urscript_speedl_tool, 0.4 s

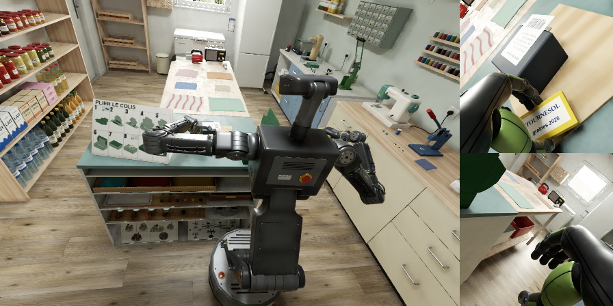R 629 688 1048, -23 91 35, -50 -42 76, 47, tips 15 16 125, 21 77 125, 4 78 125, -12 78 121, -28 80 109. L -99 787 1051, 1 100 3, -18 3 -98, 48, tips 15 -15 124, 24 -78 125, 7 -78 125, -10 -41 58, -22 -41 52. Base. Camera 1701, 8 63 77, 99 -12 0

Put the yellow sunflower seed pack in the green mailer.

speedl(in_tool([0.000, 0.000, 0.000, 0.00, 0.00, 0.00]), a=5) # right
rq_move(130) # right
set_thumb([0.000, 0.000, 0.000]) # right
set_index([0.000, 0.000, 0.000]) # right
set_middle([0.000, 0.000, 0.000]) # right
set_ring([0.000, 0.000, 0.000]) # right
set_little([0.000, 0.000, 0.000]) # right
speedl(in_tool([0.121, 0.019, -0.065, 0.00, 0.01, 0.47]), a=5) # left
rq_move(167) # left
set_thumb([0.000, 0.000, 0.000]) # left
set_index([0.000, 0.000, 0.000]) # left
set_middle([0.000, 0.000, 0.000]) # left
set_ring([0.000, -0.002, -0.004]) # left
set_little([-0.001, -0.002, -0.004]) # left
set_base([0.000, 0.000, 0.000])
